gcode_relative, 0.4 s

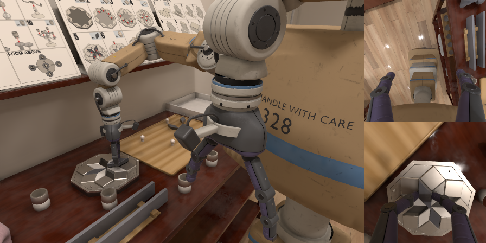R 218 -559 810, -3 1 -100, 50 87 -1, 24, tips 0 -21 146, 0 20 147. L 284 -32 1032, 0 0 -100, 0 -100 0, 126, tips 0 75 146, 0 -74 147. Base. Camera 513 140 1276, -59 -70 -40, -77 64 1

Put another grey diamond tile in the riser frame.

T1 G91 G1 X1.4 Y-1.0 Z-0.4 A0.1 B0.1 C-0.1 S9.6
